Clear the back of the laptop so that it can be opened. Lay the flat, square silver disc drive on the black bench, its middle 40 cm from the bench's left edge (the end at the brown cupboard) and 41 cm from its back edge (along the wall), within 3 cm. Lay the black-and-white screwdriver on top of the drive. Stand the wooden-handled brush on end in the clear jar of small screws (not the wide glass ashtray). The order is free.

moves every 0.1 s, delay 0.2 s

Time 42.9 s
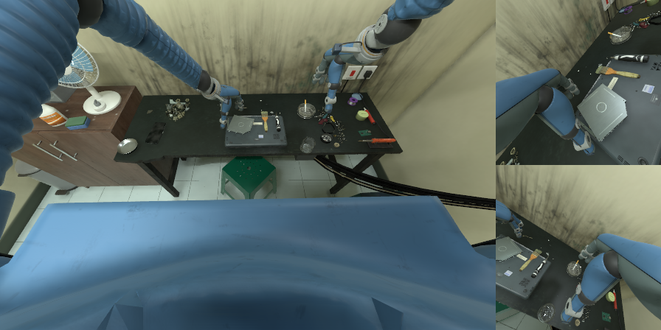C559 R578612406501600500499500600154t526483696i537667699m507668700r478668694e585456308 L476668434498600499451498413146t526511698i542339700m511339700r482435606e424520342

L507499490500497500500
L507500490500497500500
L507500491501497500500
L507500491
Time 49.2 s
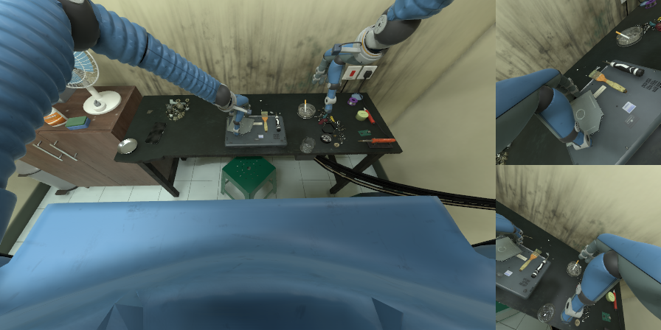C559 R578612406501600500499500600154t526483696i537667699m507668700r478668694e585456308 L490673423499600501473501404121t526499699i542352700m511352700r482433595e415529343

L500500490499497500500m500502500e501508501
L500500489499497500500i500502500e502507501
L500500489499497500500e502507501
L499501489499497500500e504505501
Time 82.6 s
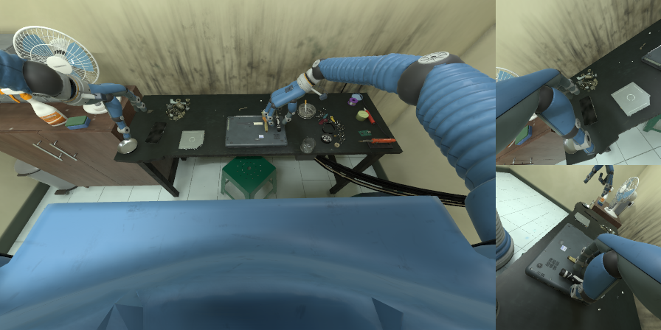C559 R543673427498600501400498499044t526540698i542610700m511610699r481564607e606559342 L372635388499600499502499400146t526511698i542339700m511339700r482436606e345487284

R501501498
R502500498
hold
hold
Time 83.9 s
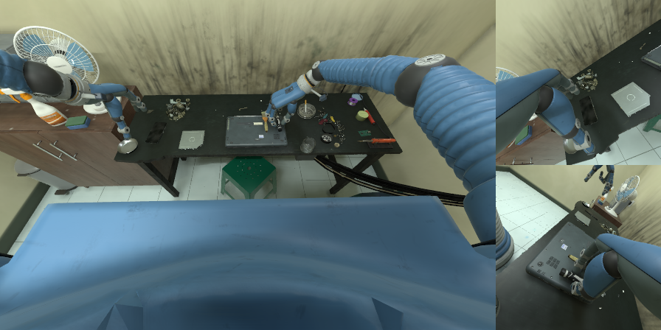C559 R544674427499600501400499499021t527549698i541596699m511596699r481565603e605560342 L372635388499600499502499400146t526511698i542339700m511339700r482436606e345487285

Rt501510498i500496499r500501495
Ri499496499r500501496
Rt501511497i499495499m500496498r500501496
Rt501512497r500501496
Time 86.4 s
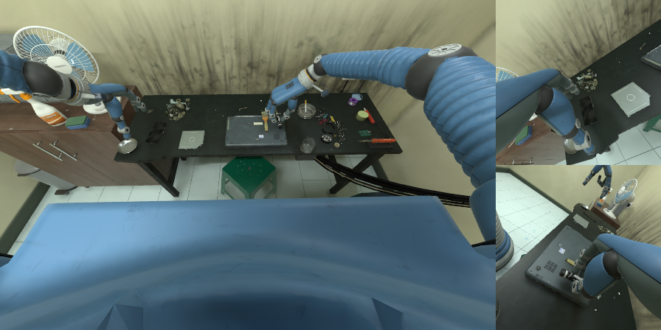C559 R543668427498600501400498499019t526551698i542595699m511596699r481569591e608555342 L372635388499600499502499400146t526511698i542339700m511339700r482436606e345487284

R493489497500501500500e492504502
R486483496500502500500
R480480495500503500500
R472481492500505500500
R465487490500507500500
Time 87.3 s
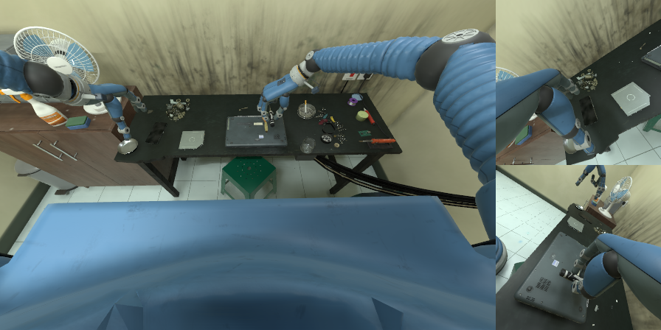C559 R526661423499600500400499509019t526551698i542595699m511596699r481569591e608547343 L372635388499600499502499400146t526511698i542339700m511339700r482436606e345488284

R451499488501509501500t503513497m499495499r500500499
R451499487501509501500
R451498486501509501500
R452497487501509501500
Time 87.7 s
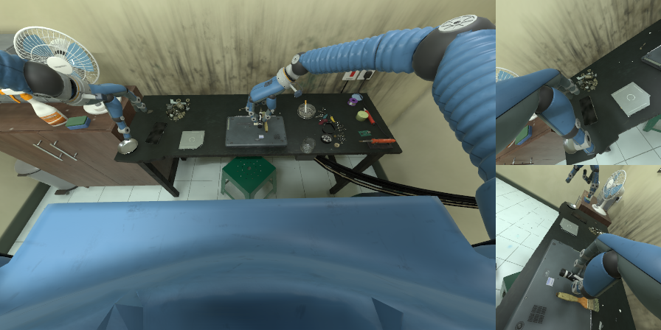C559 R512661420499600500402499519019t527551698i542595699m511596699r481569590e602542345 L372635388499600499502499400146t526511698i542339700m511339700r482436606e345488284

R452498488501508501500
R451498489501508501500e462495507
R450499488500509501500e459495506
R450498488501509500500
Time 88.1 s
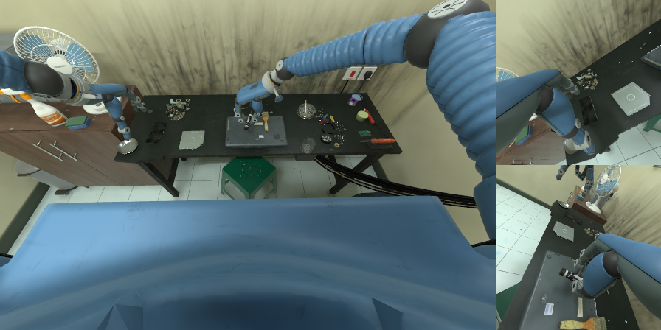C559 R496661417499600501404499529018t527551698i542595699m511596699r481569590e592536347 L372635388499600499502499400146t526511698i542339700m511339700r482436606e345487284

R451499488501509500500
R451499488501509500500
R452500489501509500500
R451499489501509500500
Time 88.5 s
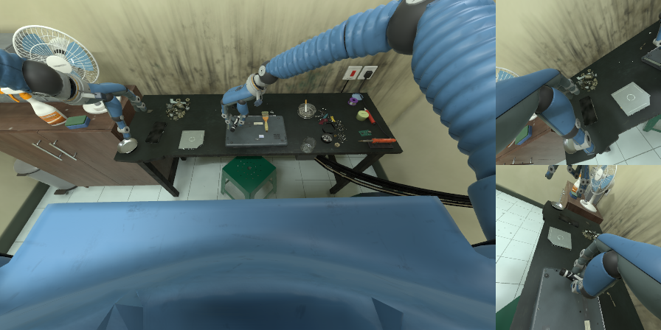C559 R481659411499600500409499540018t527551698i542595699m511596699r481569590e578528344 L374633387499600499501499400146t526511698i542339700m511339700r482436606e346485283

R451497490501509500500
R451496490501509500500
R452497489501509500500
R452499489501509500500
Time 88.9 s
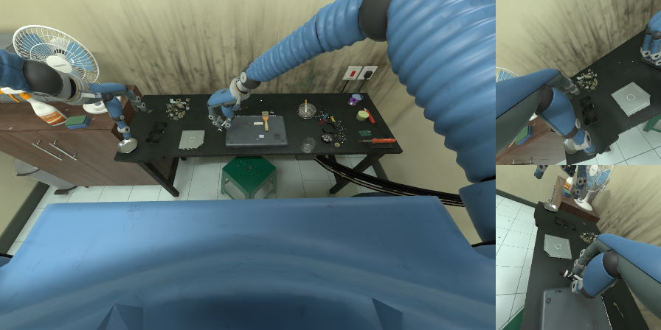C559 R463662410499600500413499549018t527551698i542595699m511596699r481569590e558524346 L373634388499600499502499400146t526511698i542339700m511339700r482436606e346487284

R451499489502509500500t501512497i499493498
R451498490502508500500
R460497492502507500500
R471497494
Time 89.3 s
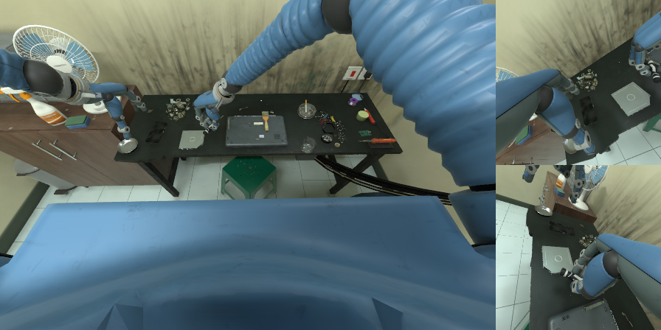C559 R447662407499600500419499558019t527551698i542595699m511596699r481569590e538521341 L373634388499600499502499400146t526511698i542339700m511339700r482436606e346487285

R481498495501503500500
R485498496501503500500
R486498495501503500500e480512494
R485498495501503500500e487513496
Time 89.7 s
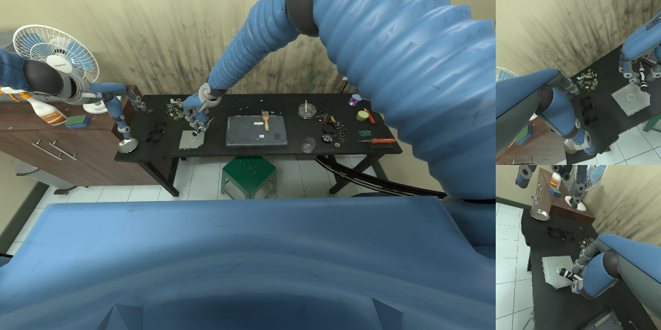C558 R439657409499600500422499563018t527551698i542595699m511596699r481569590e529516339 L375630392499600499501499400146t526511698i542339700m511339700r482436606e348482289

R484499495501503500500e493517499
R485502495501503500500e496522502
R485503494501503500500e498524503
R485504494501503501500e500526504
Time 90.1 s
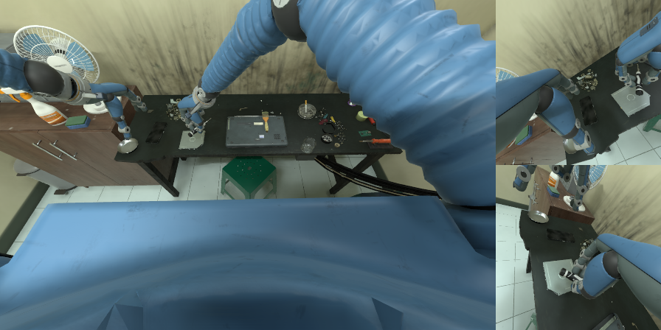C558 R433658408500600500425499566018t527551698i542595699m511596699r481569590e525518338 L374630392499600499501499400146t526511698i542339700m511339700r482436606e347482289

R485503494501503501500e501526504
R484509493500503501500e502533504
R485515493500504501500e500539504
R486517493e502543505
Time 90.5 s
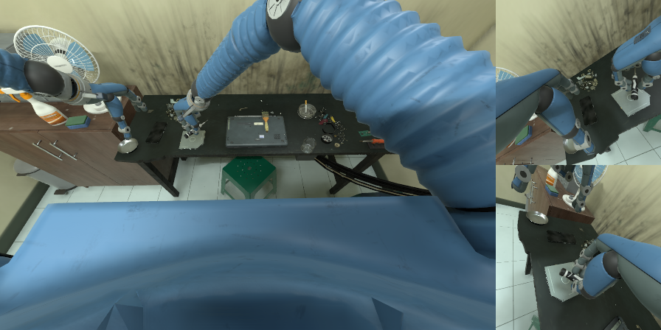C558 R427661406500600501427500569018t527551698i542595699m511596699r481569590e523523338 L375630392499600499501499400146t526511698i542339700m511339700r482436606e347482289

R490516495501502501500e502538503
R494510496e501530502
R498503497501501501500e502520501
hold
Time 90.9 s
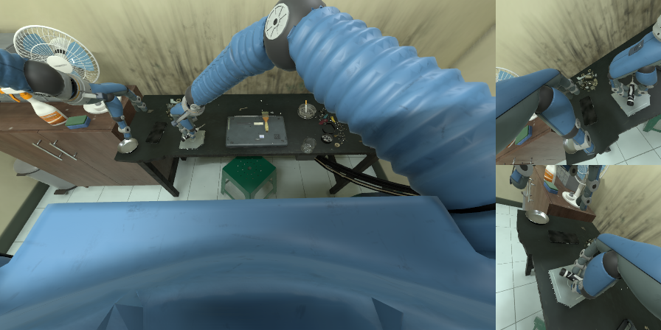C558 R423666405500600500429500571018t527551698i542595699m511596699r481569590e523532339 L375630392499600499501499400146t526511698i542339700m511339700r482436606e347482289

R501498497
hold
hold
R502498497
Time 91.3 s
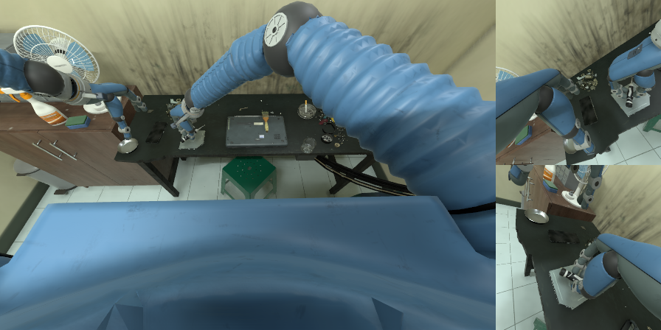C558 R423667405500600501430499571018t527551698i542595699m511596699r481569590e523533339 L375630392499600499501499400146t526511698i542339700m511339700r482436606e347482289

R502498497
R503499496e506515504
R502500496e507519504
R502501496e509520504
R502501496e508519503
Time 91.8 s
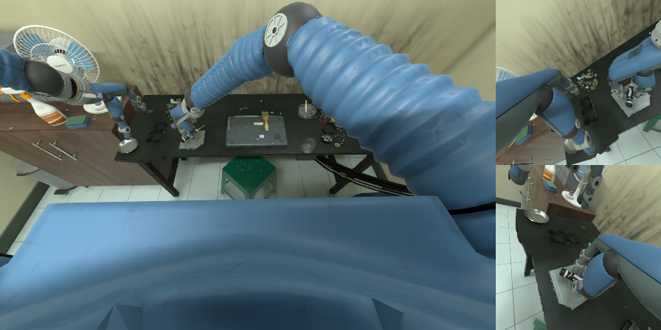C558 R423667405500600501430499571018t527551698i542595699m511596699r481569590e524533339 L375630392499600499501499400146t526511698i542339700m511339700r482436606e348482289

R503501496e507520504
R502501496501500501500e507520504
R502502496e507520503
R502503495e505519502
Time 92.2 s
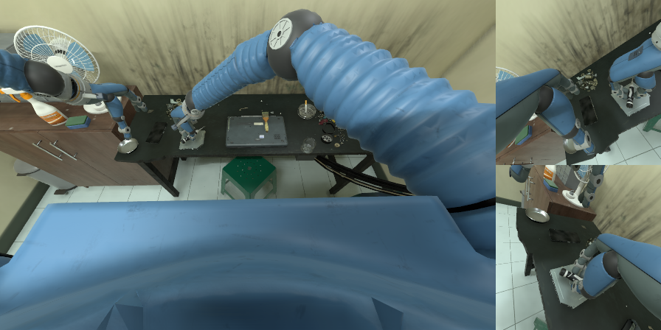C558 R423668405500600501430499571018t527551698i542595699m511596699r481569590e526536340 L375630393499600499501499400146t526511698i542339700m511339700r482436606e347482289

R502501496e505518502
R502501497e506521502
R502502496e507522502
R502502496e506520501
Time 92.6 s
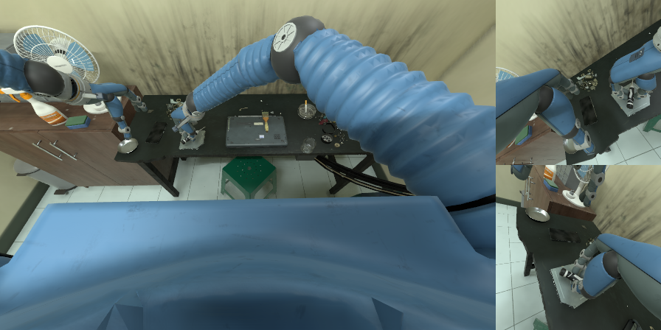C558 R423670404499600502430499571018t527551698i542595699m511596699r481569590e528539341 L375630392499600499501499400146t526511698i542339700m511339700r482436606e347482289

R503503496e504520501
R502502496e503521501
R502502497e503520500
R502502497e504521500
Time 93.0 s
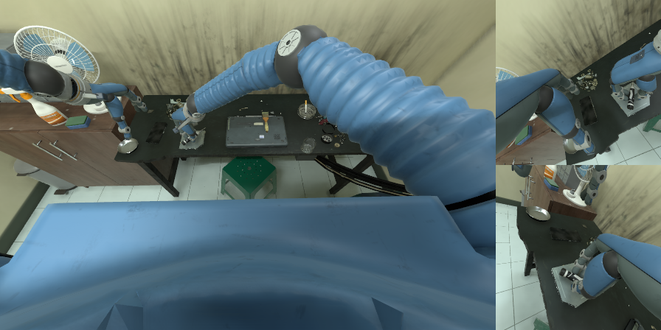C558 R423672404499600501430499571018t527551698i542595699m511596699r481569590e531542342 L375630392499600499501499400146t526511698i542339700m511339700r482436606e347483289

R502502498e503523500
R502502498e505521499
R502502498e501521499
Re500516498
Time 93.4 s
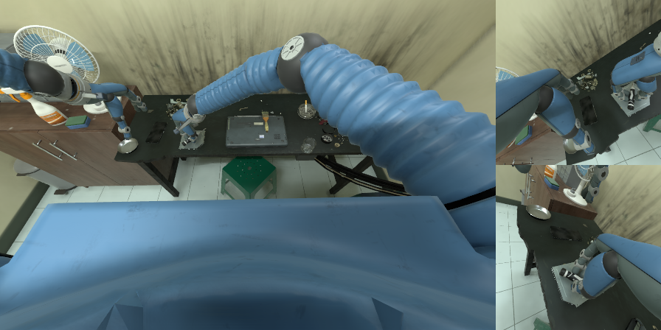C558 R423673404499600501430499571018t527551698i542595699m511596699r481569590e533546343 L375630392499600499501499400146t526511698i542339700m511339700r482436606e347482289

R502498497
L501498499
hold
hold
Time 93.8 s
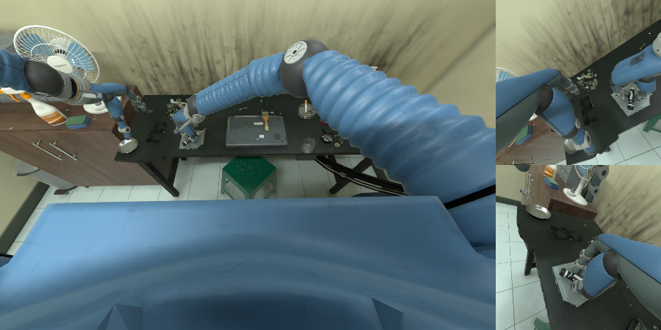C558 R423673404499600501430499571018t527551698i542595699m511596699r481569590e534547343 L374630392499600499501499400146t526511698i542339700m511339700r482436606e347482289

hold
Rt500512497
Rt500509498i499494498m500496498
Rt500503499i500498499m500499499
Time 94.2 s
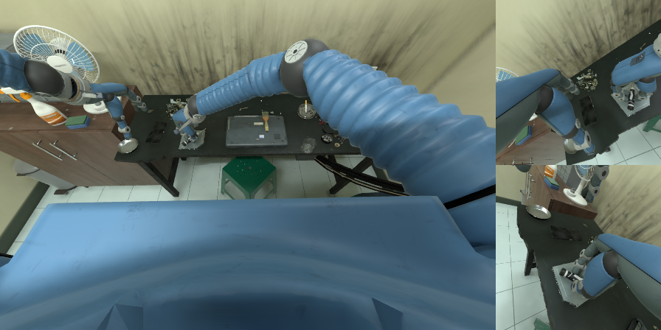C558 R423673404499600501430499571018t527551698i542595699m511596699r481569590e534547343 L375630392499600499501499400146t526511698i542339700m511339700r482436606e347482289

Rt500499500i500501500m500501500
Rt500498500i500502500m500502500
Rt500497500i500503500m500503500
Rt500496500i500504500m500504500
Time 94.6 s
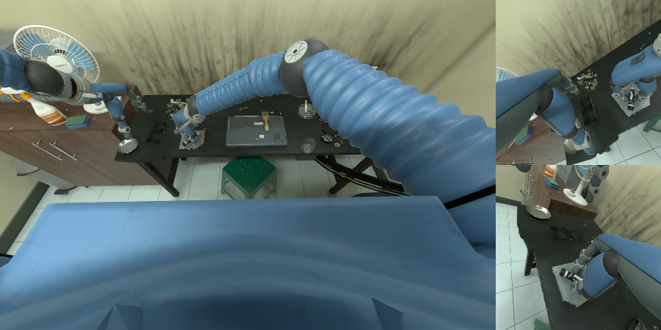C558 R423673404499600501430499571022t527550698i542597700m511598700r481569590e534547343 L375630392499600499501499400146t526511698i542339700m511339700r482436606e347482289

Rt500494500i500506500m500506500r500497507
Rt500494500i500505500r500498508
Rt500495500r500498509
Rr500499509
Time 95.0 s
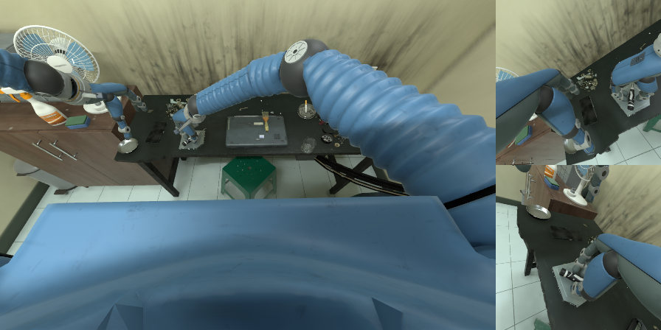C558 R423673404499600501430498571033t526545698i542603699m511604699r481566596e534547343 L375630392499600499501499400146t526511698i542339700m511339700r482436606e347482289

Rr500498508
Rr500499505
hold
Rt500500501r500500501
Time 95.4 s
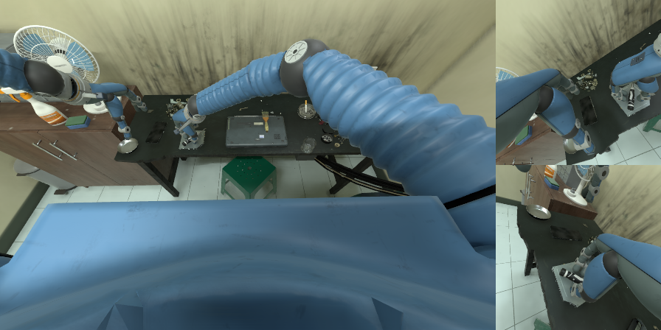C558 R423673404499600501430498571036t526542698i542604699m511604699r481564606e534547343 L375630392499600499501499400146t526511698i542339700m511339700r482436606e347482289

hold
Rt500501501
hold
R502497498
R502495498
R502491498
R501487497t500502499
R501482498
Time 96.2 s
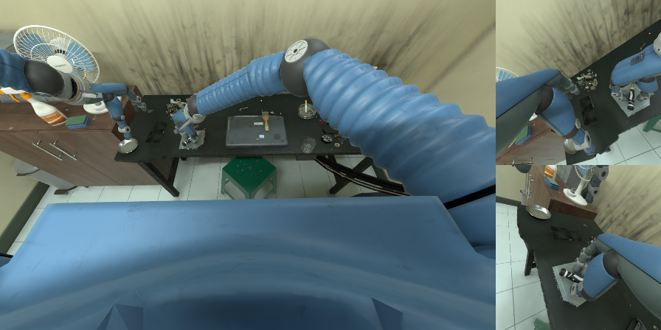C558 R423672404499600501430498571035t526543699i542604699m511604699r481564606e534546343 L375630392499600499501499400146t526511698i542339700m511339700r482436606e347482289

R500480498500501499500
R502478498
R504478499500500499500
R508479500
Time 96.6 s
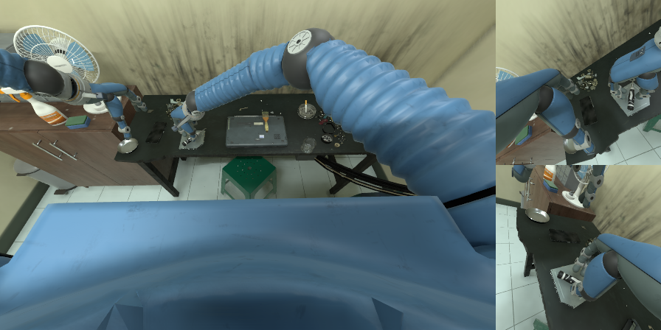C558 R423667404499600502430498572033t527545698i542604699m511604699r481564606e534541343 L375630392499600499501499400146t526511698i542339700m511339700r482436606e347482289

R512481501500498499500
R515481501
R518482501500497499500
R518483501500497500500
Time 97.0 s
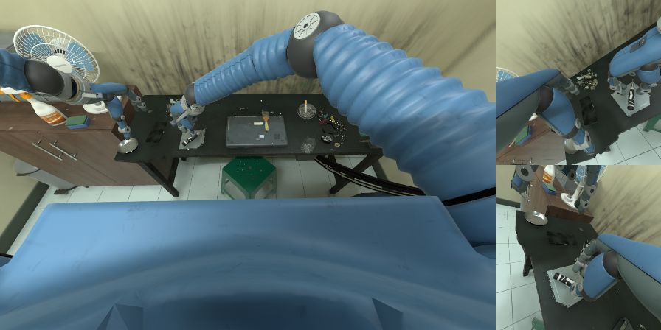C558 R426661405500600502429499571033t527545698i542604699m511604699r481564606e537535345 L375630392499600499501499400146t526511698i542339700m511339700r482436606e348482289

R516486500
R512488499499498499500
R509490498
R506492498
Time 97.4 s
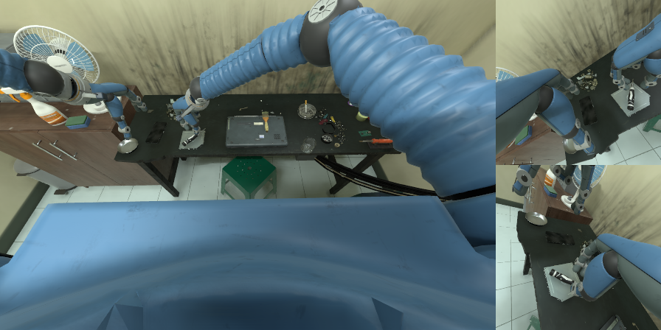C558 R431656406500600502427499568033t527545698i542604699m511604699r481564606e542531346 L375630392499600499501499400146t526511698i542339700m511339700r482436606e347482289

hold
R503496498500500500500
hold
R502498498
